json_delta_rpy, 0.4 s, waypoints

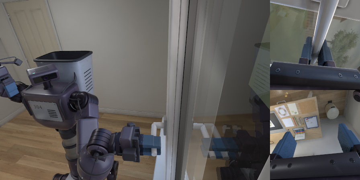R 315 48 1517, 0 0 -100, 0 100 0, 94. L 388 686 1418, -13 99 -1, 0 1 100, 17. Camera 710 730 1781, -84 -25 -47, -25 97 -7

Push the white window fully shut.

{"right": {"position": {"x": -0.1, "y": -0.4, "z": 0.3}}, "left": {"position": {"x": -5.4, "y": 33.2, "z": 1.9}, "rotation": {"roll": 0.5, "pitch": -0.3, "yaw": -5.1}, "grip": 0.00}}
